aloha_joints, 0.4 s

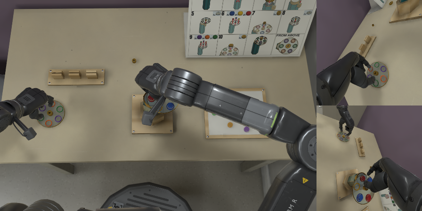R joints 112 18 -92 101 -89 59 -157, 441 78 217, 2 -7 -100, 46 89 -6, 10, tips 15 29 124, 16 63 125, 7 45 63, -10 42 56, -22 42 51. L joints 117 107 -122 123 78 -47 -1, 353 421 51, 0 1 -100, -94 33 0, 17, tips 14 -24 124, 15 -70 125, 7 -43 74, -10 -41 66, -22 -39 59. Torso joints 229. Base. Camera 139 -16 1091, 30 7 -95, 25 -97 1
[2.047, 1.874, -2.133, 2.152, 1.363, -0.821, -0.017, 0.18, 0.014, -0.024, 0.124, 0.015, -0.070, 0.125, 0.007, -0.043, 0.074, -0.010, -0.041, 0.066, -0.022, -0.039, 0.059, 1.962, 0.320, -1.614, 1.766, -1.561, 1.031, -2.740, 0.10, 0.015, 0.029, 0.124, 0.016, 0.063, 0.125, 0.007, 0.045, 0.063, -0.010, 0.042, 0.056, -0.022, 0.042, 0.051, 0.229, 0.000, 0.000, 0.000]

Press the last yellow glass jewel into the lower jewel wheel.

[2.047, 1.873, -2.134, 2.153, 1.362, -0.821, -0.015, 0.18, 0.015, -0.024, 0.124, 0.015, -0.070, 0.125, 0.007, -0.043, 0.074, -0.010, -0.040, 0.066, -0.021, -0.039, 0.059, 2.035, 0.399, -1.595, 1.810, -1.556, 1.096, -2.611, 0.15, 0.015, 0.027, 0.124, 0.015, 0.067, 0.125, 0.006, 0.045, 0.071, -0.010, 0.041, 0.064, -0.022, 0.040, 0.056, 0.229, 0.000, 0.000, 0.000]
